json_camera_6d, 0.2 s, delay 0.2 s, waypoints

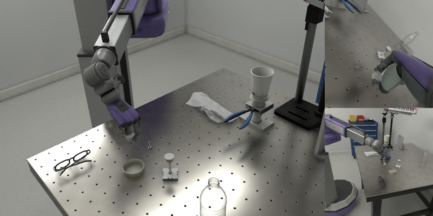R -102 89 1185, 5 83 56, 77 32 -55, 23, tips 15 25 122, 23 61 123, 7 65 123, -8 28 64, -17 31 56. Camera 805, -5 -83 -55
{"arm": {"position": [-0.102, 0.089, 1.185], "rotation": [0.632, -0.462, 0.622, 0.774, 0.322, -0.546], "gripper": 0.023, "thumb": [0.015, 0.025, 0.122], "index": [0.023, 0.061, 0.123], "middle": [0.007, 0.065, 0.123], "ring": [-0.008, 0.028, 0.064], "little": [-0.017, 0.031, 0.056]}}

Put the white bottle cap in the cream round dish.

{"arm": {"position": [-0.084, 0.150, 1.135], "rotation": [0.721, -0.414, 0.555, 0.690, 0.369, -0.622], "gripper": 0.008, "thumb": [0.016, 0.047, 0.115], "index": [0.022, 0.052, 0.120], "middle": [0.006, 0.053, 0.118], "ring": [-0.009, 0.028, 0.062], "little": [-0.016, 0.030, 0.059]}}
